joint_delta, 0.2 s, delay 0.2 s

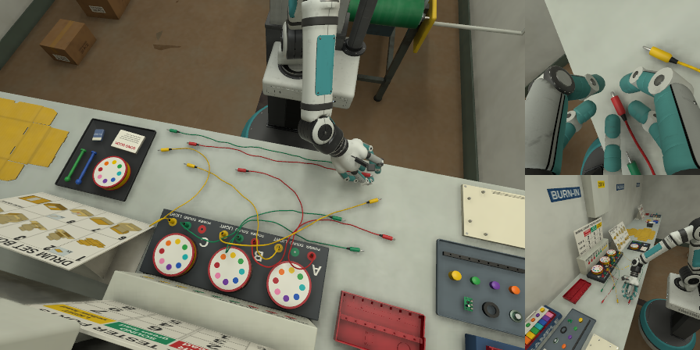R joints -15 8 130 65 51 58, 425 301 58, -1 71 -71, -1 -71 -71, 36, tips 0 -26 147, 25 -8 146, 15 21 147, -15 21 146, -25 -8 147. Torso joints 496. Base. Camera 808 116 819, -37 -15 -92, -24 97 -6

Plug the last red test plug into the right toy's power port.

R495502513514490484499t500500500i501500500m500500500r499501500l499500500 B500500500
